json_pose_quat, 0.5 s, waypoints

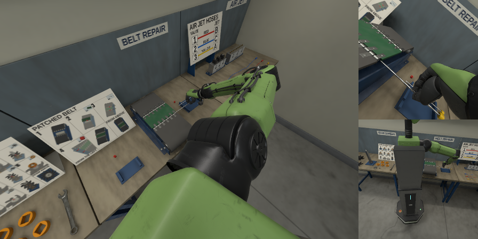R 356 -593 112, 13 -7 -99, 98 -12 14, 0, tips 17 38 124, 24 54 125, 9 51 125, -10 43 56. Base. Head -56 56. Camera 90 -59 766, 31 -46 -83, -83 -56 0
{"arm": {"position": [0.356, -0.593, 0.112], "rotation": [0.070, 0.748, 0.659, 0.024], "gripper": 0.000, "thumb": [0.017, 0.038, 0.124], "index": [0.024, 0.054, 0.125], "middle": [0.009, 0.051, 0.125], "ring": [-0.010, 0.043, 0.056]}, "base": [0.000, 0.000, 0.000], "head": [-0.978, 0.980]}

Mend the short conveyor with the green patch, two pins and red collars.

{"arm": {"position": [0.359, -0.584, 0.112], "rotation": [0.071, 0.748, 0.659, 0.027], "thumb": [0.018, 0.058, 0.116], "index": [0.022, 0.046, 0.122], "middle": [0.005, 0.038, 0.117]}}
